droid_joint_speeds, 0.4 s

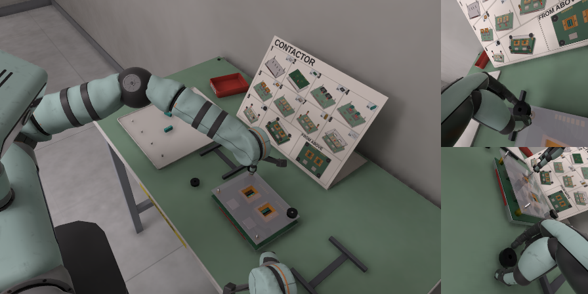R joints 61 84 -63 119 92 -45 19, 476 -238 873, 0 0 -100, 70 71 0, 26, tips 13 13 104, 13 66 106, 6 36 62. L joints 118 16 -112 59 123 -101 151, 614 22 934, 1 1 -100, -57 -82 -1, 12, tips 14 -22 105, 12 -55 106, 6 -38 53. Torso joints 204. Base. Camera 211 -488 1647, 36 61 -70, 86 -51 0

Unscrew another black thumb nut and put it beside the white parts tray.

[0.13, 0.07, 0.04, 0.11, -0.04, -0.19, 0.43, 0.68, 0.000, 0.000, 0.000, 0.000, 0.000, 0.000, 0.000, 0.000, 0.000, 0.04, 0.12, 0.05, 0.20, -0.13, 0.10, -0.13, 1.00, -0.002, 0.000, -0.002, 0.000, 0.000, 0.000, 0.000, 0.000, 0.000, 0.000, 0.000, 0.000, 0.000]
